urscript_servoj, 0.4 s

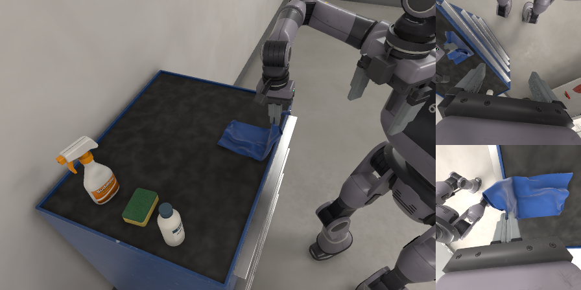R joints 106 67 -101 115 -76 90 3, 372 -301 1003, -8 8 -99, 70 -70 -12, 4. L joints 137 -2 -96 73 -43 97 -104, 338 -49 1228, 0 0 -100, 0 100 0, 94. Torso joints 390. Camera 756 213 1595, -24 -62 -75, -92 39 -3
servoj([1.8573, 1.1715, -1.7686, 2.0106, -1.3273, 1.5758, 0.0441]) # right
rq_move(244) # right
servoj([2.3920, -0.0294, -1.6720, 1.2777, -0.7490, 1.6953, -1.8222]) # left
rq_move(0) # left
set_torso([0.390])

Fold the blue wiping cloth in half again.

servoj([1.7705, 1.0932, -1.8132, 1.5412, -1.1631, 1.6210, -0.2740]) # right
rq_move(250) # right
servoj([2.3932, -0.0293, -1.6711, 1.2746, -0.7480, 1.6983, -1.8235]) # left
set_torso([0.389])
